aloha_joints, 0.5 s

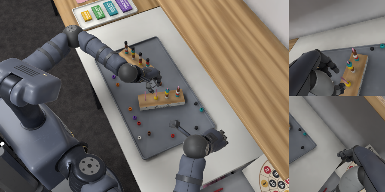R joints 70 92 -47 122 84 -78 31, 440 -400 253, 0 0 -100, 100 0 0, 96, tips 15 -12 123, 21 106 124, 4 106 125, -13 107 122, -28 104 102. L joints 85 15 -85 104 47 -90 101, 537 -52 141, 6 -20 -98, -98 -19 -2, 14, tips 15 -26 124, 15 -68 125, 6 -43 74, -10 -40 66, -21 -39 60. Torso joints 630. Camera -8 -575 1301, 35 38 -85, 73 -68 -1
[1.478, 0.259, -1.482, 1.809, 0.813, -1.573, 1.767, 0.14, 0.015, -0.026, 0.124, 0.015, -0.068, 0.125, 0.006, -0.043, 0.074, -0.010, -0.040, 0.066, -0.021, -0.039, 0.060, 1.222, 1.598, -0.817, 2.123, 1.463, -1.355, 0.546, 1.00, 0.015, -0.012, 0.123, 0.021, 0.106, 0.124, 0.004, 0.106, 0.125, -0.013, 0.107, 0.122, -0.028, 0.104, 0.102, 0.630]

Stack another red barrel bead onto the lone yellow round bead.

[1.408, 0.190, -1.571, 2.010, 0.741, -1.718, 2.003, 0.15, 0.014, -0.026, 0.124, 0.015, -0.067, 0.125, 0.006, -0.044, 0.075, -0.010, -0.041, 0.067, -0.021, -0.040, 0.059, 1.224, 1.596, -0.815, 2.121, 1.464, -1.359, 0.546, 1.00, 0.015, -0.012, 0.123, 0.021, 0.106, 0.124, 0.004, 0.106, 0.125, -0.013, 0.107, 0.122, -0.028, 0.104, 0.102, 0.629]
